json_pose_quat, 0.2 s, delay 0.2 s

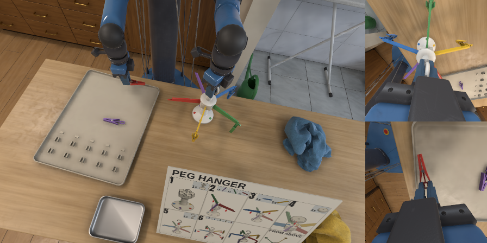R 303 -245 870, 1 5 -100, 95 -30 0, 10. L 496 40 988, 0 0 -100, 53 -85 0, 11. Camera 852 -205 1556, -41 19 -89, 24 97 9
{"right": {"position": [0.303, -0.245, 0.870], "rotation": [0.016, -0.805, -0.593, -0.019], "gripper": 0.010}, "left": {"position": [0.496, 0.040, 0.988], "rotation": [0.001, 0.961, 0.276, -0.001], "gripper": 0.011}}

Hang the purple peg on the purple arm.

{"right": {"position": [0.316, -0.235, 0.876], "rotation": [0.072, -0.881, -0.462, -0.066], "gripper": 0.000}, "left": {"gripper": 0.000}}
